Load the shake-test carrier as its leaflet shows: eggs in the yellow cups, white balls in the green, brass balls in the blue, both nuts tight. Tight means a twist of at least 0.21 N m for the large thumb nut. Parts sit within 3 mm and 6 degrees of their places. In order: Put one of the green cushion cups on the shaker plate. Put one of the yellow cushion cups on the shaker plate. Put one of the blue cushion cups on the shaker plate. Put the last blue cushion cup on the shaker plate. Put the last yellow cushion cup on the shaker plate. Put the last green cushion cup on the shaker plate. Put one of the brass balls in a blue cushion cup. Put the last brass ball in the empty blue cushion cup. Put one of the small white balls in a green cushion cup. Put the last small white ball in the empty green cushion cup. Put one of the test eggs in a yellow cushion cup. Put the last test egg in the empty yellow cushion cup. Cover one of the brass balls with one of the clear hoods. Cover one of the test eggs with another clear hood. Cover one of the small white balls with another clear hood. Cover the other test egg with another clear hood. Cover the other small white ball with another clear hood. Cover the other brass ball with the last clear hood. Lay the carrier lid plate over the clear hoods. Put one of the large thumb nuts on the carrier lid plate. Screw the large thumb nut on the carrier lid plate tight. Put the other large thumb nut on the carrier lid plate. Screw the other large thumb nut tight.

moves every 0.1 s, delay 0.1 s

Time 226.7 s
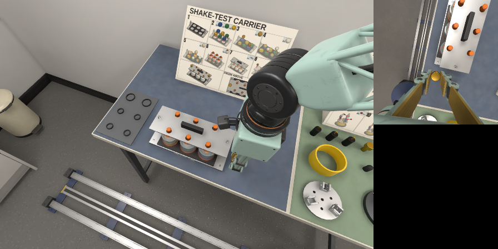C559 R537639306501600501525499597028e594472244

R499491501500486500500
R499492502500486500500
R499493502499485500500
R500493503499484500500
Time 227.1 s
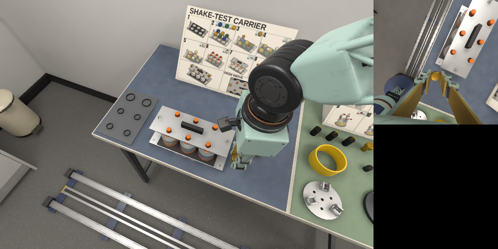C559 R537636307500600501504499600028e596471243

R500493504500483500500
R499494505500483500500
R499495506500482500500
R498496507500482500500
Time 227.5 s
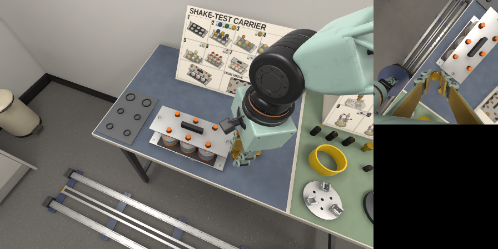C559 R537633309500600500479500598028e597471243

R498498507500482500500
R498499507501481500500
R498499508501481500500
R498499508501481500500
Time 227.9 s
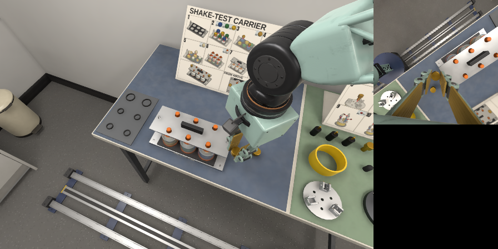C559 R536632312500600501452500588028e596472244

R498500508500481500500
R498500508500482500500
R499499508500482500500
R499499508501482500500
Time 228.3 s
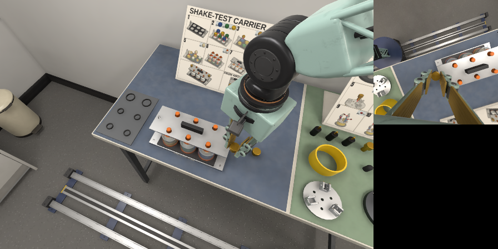C559 R535632316500600500427500568028e595473247

R498500508501482500500
R498500508500483500500
R498500509500484500500
R498500509500485500500
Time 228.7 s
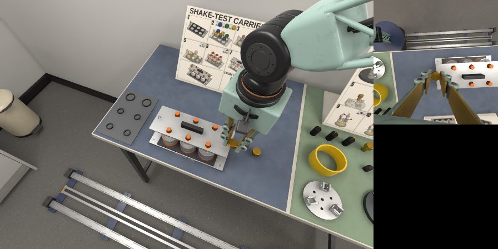C559 R534632319500600501412500547028e595474249

R498501508500485500500
R499501508501486500500
R499501507501487500500
R498502507501488500500
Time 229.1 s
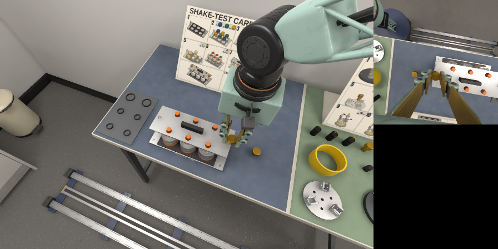C559 R534632322500600501405500530028e594476251

R498504506500489500500
R499505504500491500500
R500505502500494501500
R500503501
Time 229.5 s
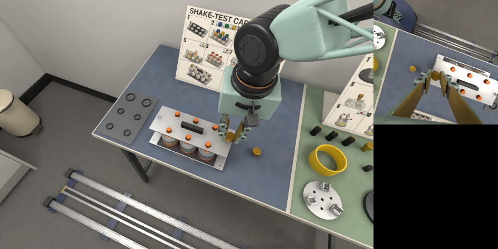C559 R533634325500600501401500515028e593477253

R500501500500499500500
hold
hold
hold
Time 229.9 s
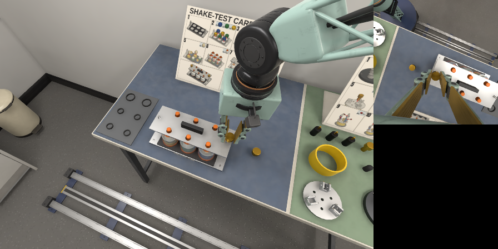C559 R533635325500600501401500513028e593478253

hold
R500500500
R499501500
R499502500
R500502499
R500502499
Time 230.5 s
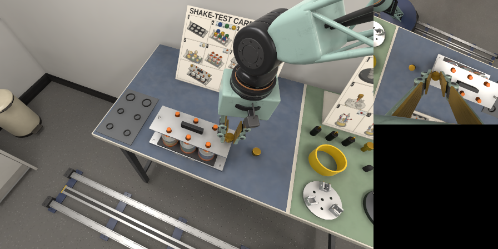C559 R533636325500600501401500513028e592478253

R500501500
hold
R500500500
hold
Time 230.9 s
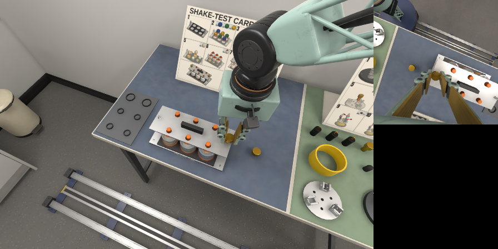C559 R533636324500600501401500513028e592478253

hold
hold
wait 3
R500501501
R499501501499500500500
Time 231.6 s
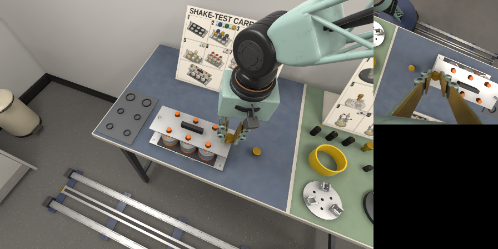C559 R533636324500600501401500513028e592478253

hold
R500501500
R500502499
R500502500
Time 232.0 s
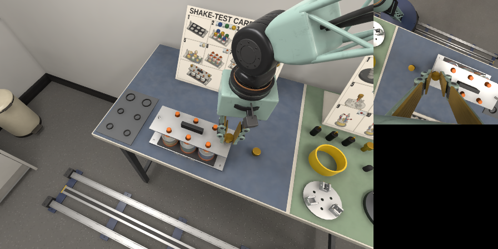C559 R533637325500600500401500513028e592479254

R500502500
hold
R500502500
R500501499
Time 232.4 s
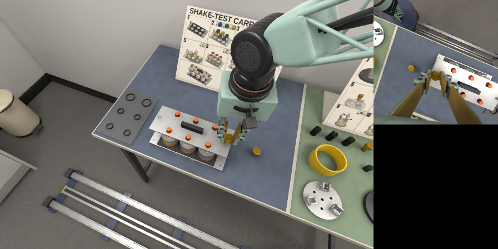C559 R533637325500600500401500513028e592479254

R500502499
hold
hold
R500502500500502501500
R500502499500509501500
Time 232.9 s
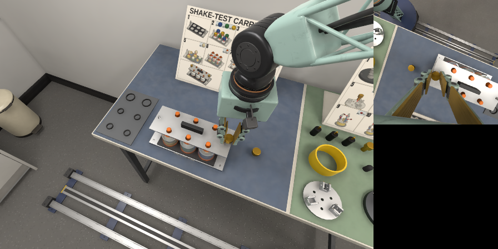C559 R533637325500600500401500514028e592479254

R500502499500517500500
R500501499500523500500
R500501499500526501500
R500501500500528501500
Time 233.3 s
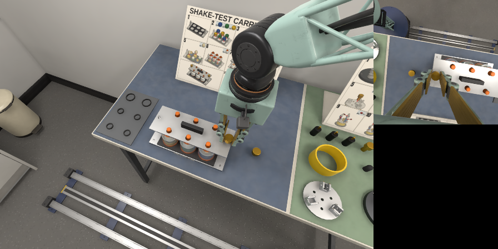C559 R533637325500600500410500544028e592479254

R500501500500529500500
R500502499500529500500
R500501499500528501500
R500501499500528501500
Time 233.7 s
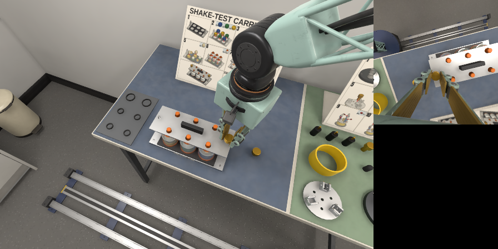C559 R533637325500600500440500580028e592479254

R500501500500529500500
R500501500500529500500
R500502499500528500500
R500501499500528500500
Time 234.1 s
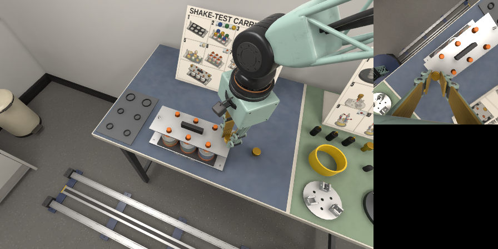C559 R533637325500600500479500598028e592479254

R500501499500528500500
R500501499500528500500
R500501500500529500500
R500501499500529500500
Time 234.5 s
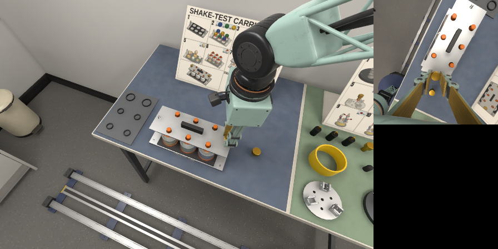C559 R533638325500600500516500599028e592479254

R500501499500528500500
R500501499500528500500
R500501499500528500500
R500501499500528500500
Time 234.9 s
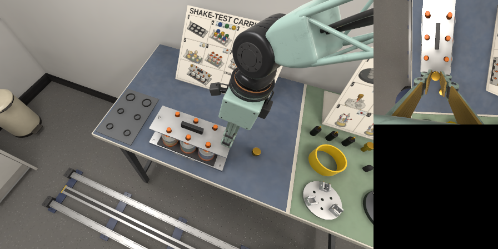C559 R533638325500600500559500580028e592479254

R500501499500528500500
R500501499499528500500
R500501499499528500500
R500501499500529500500
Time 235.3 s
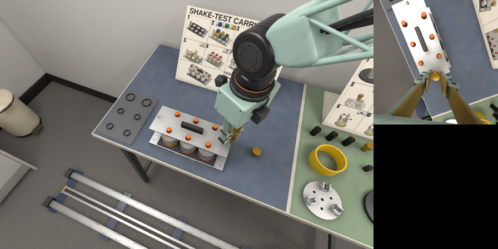C559 R533638325500600500587500549028e592479254

R500501499500529500500
R500501499499528500500
R500501499499528500500
R500501499500528500500
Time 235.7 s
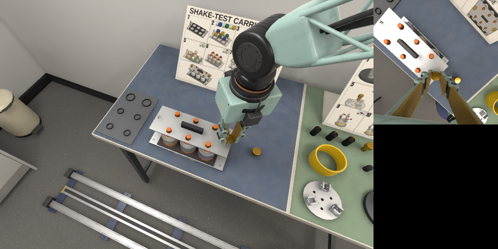C559 R533638325500600500600500508028e592479254

R500501499500528500500
R500501499499528500500
R500501499499528500500
R500501499500528500500
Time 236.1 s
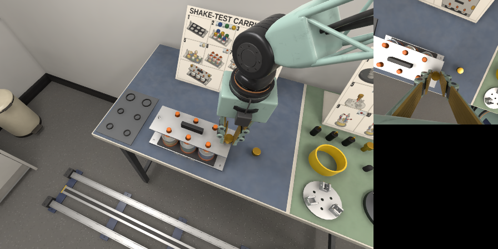C559 R533638325500600500596500472028e592479254

R500501499500528500500
R500501499499529500500
R500502500499529500500
R500501499500528500500
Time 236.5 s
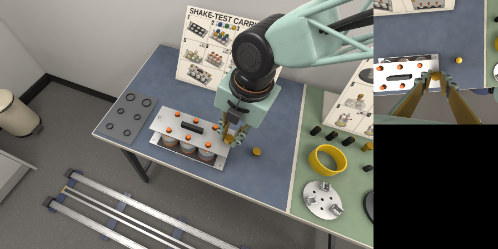C559 R533638325500600500576500435028e592479254

R500501499500528500500
R500501499499528500500
R500501499499528500500
R500501499500528500500
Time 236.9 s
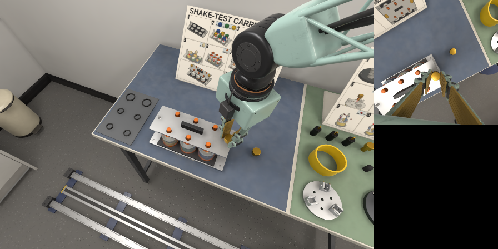C559 R533638325500600500542500409028e592479254

R500502499500528500500
R500501499500528500500
R500501499500528500500
R500501499500528500500
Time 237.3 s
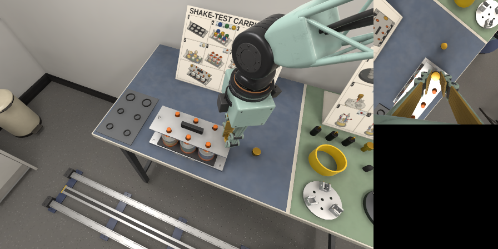C559 R533638325500600500502500400028e592479254

R500501500500528500500
R500501499500526500500
R500502499500522500500
R500501499500514500500
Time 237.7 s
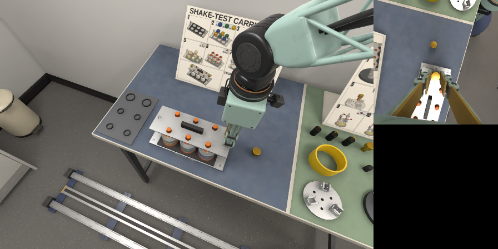C559 R533638325500600500462500408028e592479254

R500501499500506500500
hold
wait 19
R500500500500500500516
hold
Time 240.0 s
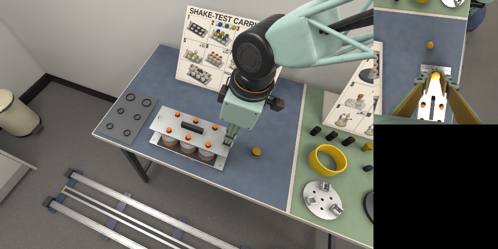C559 R533638325500600500459500409028e592479254

hold
hold
hold
hold
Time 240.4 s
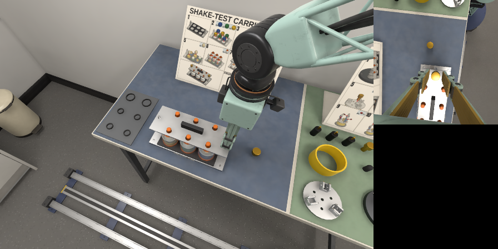C559 R533638325500600500459500409045e592479254

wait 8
R500500500500496500500
R500500500500485500500
R500500500500474500500
R500500500500469500500
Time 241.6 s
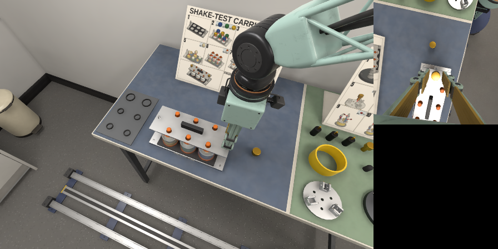C559 R533638325500600500479500402045e592479254

R500500500500469500500
R500500500500469500500
R500500500500469500500
R500500500500469500500
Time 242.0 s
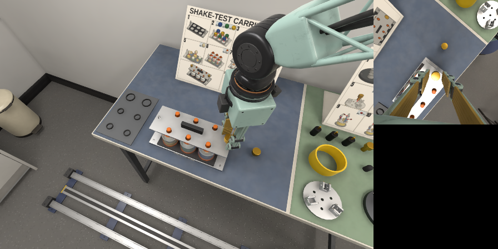C559 R533638325500600500531500405045e592479254

R500500500500469500500
R500500500500470500500
R500500500500470500500
R500500500500469500500
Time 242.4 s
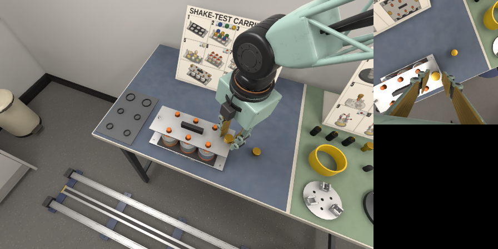C559 R533638325500600500570500429045e592479254

R500500500500469500500
R500500500500469500500
R500500500500470500500
R500500500500470500500
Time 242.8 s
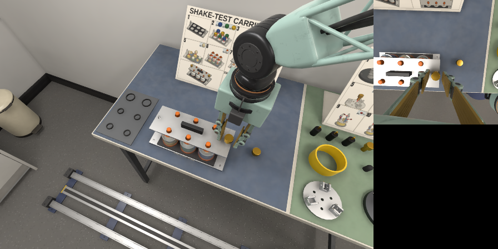C559 R533638325500600500595500468045e592479254

R500500500500469500500
R500500500500469500500
R500500500500469500500
R500500500500470500500
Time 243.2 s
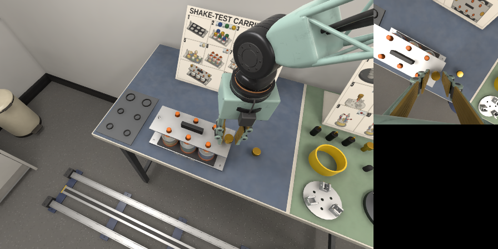C559 R533638325500600500600500509045e592479254

R500500500500470500500
R500500500500469500500
R500500500500469500500
R500500500500469500500
